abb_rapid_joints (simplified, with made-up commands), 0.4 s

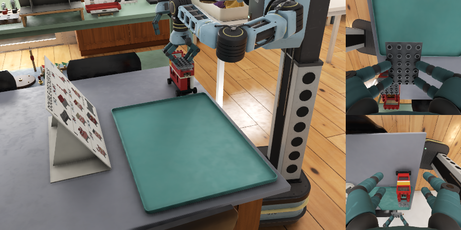R joints 63 57 -49 99 -84 100 27, 467 -240 970, -7 34 -94, -98 -21 0, 79, tips 19 -48 131, 19 48 131, -19 48 131, -19 -48 131. L joints 82 37 -76 108 -94 101 83, 438 107 952, 0 0 -100, 97 22 0, 41, tips 19 29 114, 19 -29 113, -19 -29 114, -19 29 114. Torso joints 655. Base. Camera 574 1417 1510, -6 -85 -52, -100 9 -3
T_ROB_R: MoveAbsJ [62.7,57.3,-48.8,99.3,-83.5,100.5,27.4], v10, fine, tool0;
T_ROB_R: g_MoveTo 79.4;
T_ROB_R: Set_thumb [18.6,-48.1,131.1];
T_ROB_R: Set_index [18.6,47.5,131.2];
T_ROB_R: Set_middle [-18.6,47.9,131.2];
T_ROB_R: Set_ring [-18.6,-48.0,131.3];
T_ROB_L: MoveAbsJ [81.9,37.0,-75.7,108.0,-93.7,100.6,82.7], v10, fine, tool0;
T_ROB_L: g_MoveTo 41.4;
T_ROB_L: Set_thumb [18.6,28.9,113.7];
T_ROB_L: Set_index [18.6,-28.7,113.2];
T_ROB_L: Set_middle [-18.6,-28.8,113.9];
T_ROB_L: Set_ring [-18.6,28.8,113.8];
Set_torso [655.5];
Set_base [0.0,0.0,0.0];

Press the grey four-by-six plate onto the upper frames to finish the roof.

T_ROB_R: MoveAbsJ [62.6,57.4,-48.8,99.3,-83.5,100.4,27.3], v10, fine, tool0;
T_ROB_R: g_MoveTo 79.9;
T_ROB_R: Set_thumb [18.6,-48.6,131.1];
T_ROB_R: Set_index [18.6,47.9,131.1];
T_ROB_R: Set_middle [-18.6,47.8,131.3];
T_ROB_R: Set_ring [-18.6,-48.4,131.3];
T_ROB_L: MoveAbsJ [84.9,16.6,-77.1,96.2,-94.0,101.2,90.6], v300, fine, tool0;
T_ROB_L: g_MoveTo 26.7;
T_ROB_L: Set_thumb [18.6,24.1,112.0];
T_ROB_L: Set_index [18.6,-19.8,109.6];
T_ROB_L: Set_middle [-18.6,-20.9,111.1];
T_ROB_L: Set_ring [-18.6,21.0,111.0];
Set_base [-0.1,0.1,0.0];
